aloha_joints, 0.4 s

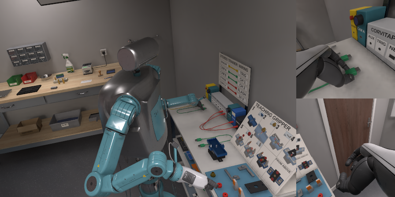R joints -19 42 34 134 56 -63 60, 399 -361 262, 39 60 -70, 84 -54 0, 12, tips 17 28 106, 18 66 108, 6 43 74. L joints -11 17 26 99 -20 -68 109, 314 594 14, 48 20 -86, 38 -92 0, 3, tips 16 -34 124, 16 -60 125, 7 -44 67. Torso joints 420. Base. Camera 425 -960 933, -30 84 -45, 95 28 -13
[-0.196, 0.293, 0.458, 1.724, -0.342, -1.181, 1.894, 0.03, 0.016, -0.034, 0.124, 0.016, -0.060, 0.125, 0.007, -0.044, 0.067, -0.335, 0.727, 0.587, 2.337, 0.980, -1.108, 1.041, 0.12, 0.017, 0.028, 0.106, 0.018, 0.066, 0.108, 0.006, 0.043, 0.074, 0.420, 0.000, 0.000, 0.000]

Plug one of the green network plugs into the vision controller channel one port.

[-0.188, 0.290, 0.473, 1.847, -0.316, -1.295, 1.841, 0.00, 0.016, -0.046, 0.120, 0.018, -0.048, 0.121, 0.007, -0.044, 0.064, -0.334, 0.727, 0.586, 2.336, 0.980, -1.108, 1.040, 0.12, 0.017, 0.027, 0.106, 0.018, 0.066, 0.108, 0.006, 0.044, 0.074, 0.420, 0.000, 0.000, 0.000]
